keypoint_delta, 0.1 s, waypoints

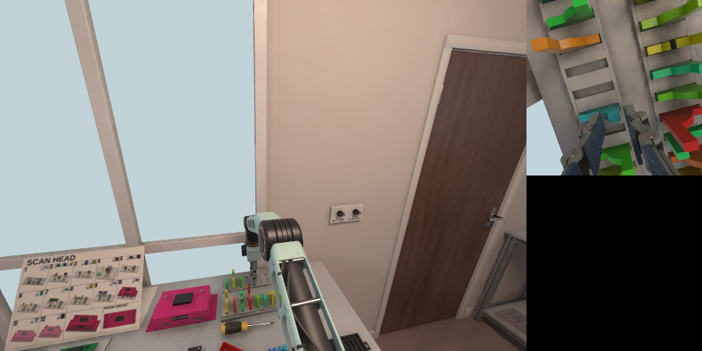R -46 685 669, 0 100 -1, 19 -1 -98, 27. Base. Camera 758, 0 28 96, 100 0 0

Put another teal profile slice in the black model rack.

R501503499498500502498500502 B501501500
